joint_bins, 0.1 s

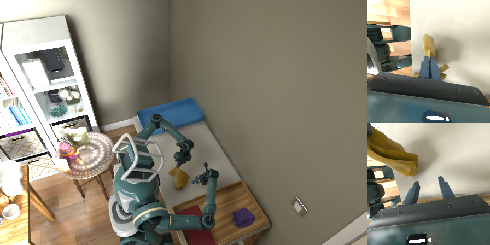R joints 71 18 -75 82 -84 84 -27, 440 27 876, -27 38 -88, 96 3 -28, 48. L joints 90 46 -91 113 -72 94 154, 348 161 927, -32 -4 -95, 95 -8 -31, 3. Torso joints 356. Base. Camera -37 -758 2451, 27 62 -73, 93 -36 4

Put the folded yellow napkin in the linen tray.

128 133 131 136 127 126 125 110 132 127 129 130 128 130 131 0 128 128 128 128
